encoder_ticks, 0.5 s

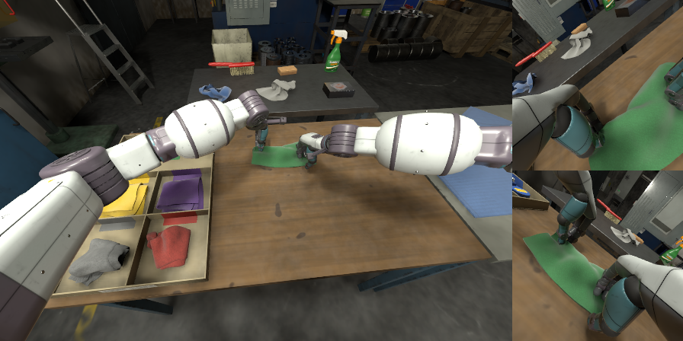R joints 106 61 -107 112 34 -45 68, 721 -260 826, 8 0 -100, 98 17 8, 37, tips 21 29 153, 30 87 154, 6 87 155. L joints 91 18 -77 84 43 -73 56, 806 -88 837, -14 0 -99, -98 17 13, 0, tips 23 -48 151, 29 -70 154, 6 -68 153. Torso joints 457. Base. Head -6 50. Camera 204 -8 1409, 63 -6 -77, -10 -100 0
3255,2738,833,3319,2431,1533,2827,37,21,29,153,30,87,154,6,87,155,3083,2257,1169,3002,2541,1214,2683,0,23,-48,151,29,-70,154,6,-68,153,457,0,0,2048,1983,2622

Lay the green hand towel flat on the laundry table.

3247,2735,834,3312,2425,1537,2829,37,21,29,153,30,87,154,6,87,155,3082,2257,1169,2999,2541,1215,2683,0,24,-70,142,29,-53,147,7,-62,150,456,0,0,2048,1983,2622
